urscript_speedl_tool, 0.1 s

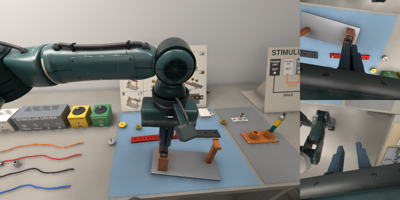R 380 221 102, 0 100 -1, 92 0 39, 26. L 39 292 216, 0 100 0, -100 0 5, 3. Base. Head -6 37. Camera 1301, 0 60 80, 100 0 0

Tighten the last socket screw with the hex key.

speedl(in_tool([0.000, 0.000, 0.000, 0.00, 0.00, 0.00]), a=5) # right
rq_move(194) # right
speedl(in_tool([0.000, -0.004, -0.030, 0.00, 0.04, -0.34]), a=5) # left
rq_move(255) # left
set_base([0.000, 0.000, 0.00])
set_head([0.00, 0.00])
